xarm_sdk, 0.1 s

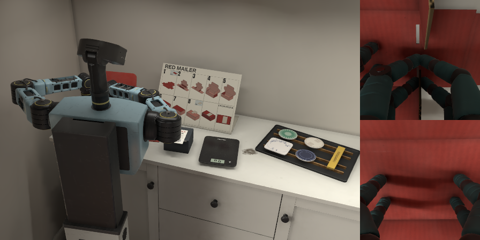R 492 132 16, 0 0 -100, 2 100 0, 89, tips 18 -52 131, 19 52 131, -19 53 131, -19 -52 131. L 503 255 38, 2 1 -100, 2 100 1, 0, tips 18 5 129, 19 -4 130, -19 -6 130, -19 6 130. Base. Camera -1089 -471 1056, 85 14 -51, 17 -99 1
right.set_servo_cartesian([492.0, 132.0, 15.9, -179.9, 0.2, 179.0])
right.set_gripper_position(674)
right.move_thumb(18.3, -52.4, 131.2)
right.move_index(18.6, 52.4, 130.7)
right.move_middle(-18.6, 52.5, 130.9)
right.move_ring(-18.6, -52.5, 131.1)
left.set_servo_cartesian([503.5, 255.0, 37.8, 179.5, 0.9, 179.1])
left.set_gripper_position(0)
left.move_thumb(18.4, 5.4, 129.4)
left.move_index(18.6, -4.2, 130.4)
left.move_middle(-18.6, -6.3, 130.0)
left.move_ring(-18.6, 6.2, 130.3)
base.move(0.0, 0.0, 0.0)

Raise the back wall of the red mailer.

right.set_servo_cartesian([492.4, 131.4, 3.4, -179.9, 0.0, 179.1])
right.set_gripper_position(665)
right.move_thumb(18.4, -51.7, 131.4)
right.move_index(18.6, 50.8, 131.5)
right.move_middle(-18.6, 50.8, 131.5)
right.move_ring(-18.6, -51.7, 131.6)
left.set_servo_cartesian([496.9, 255.4, 16.1, 179.7, -0.1, 179.0])
left.move_thumb(18.4, -12.5, 118.5)
left.move_index(18.6, 24.8, 109.5)
left.move_middle(-18.6, 23.1, 110.3)
left.move_ring(-18.6, -23.5, 110.0)
base.move(-0.1, 0.1, 0.0)
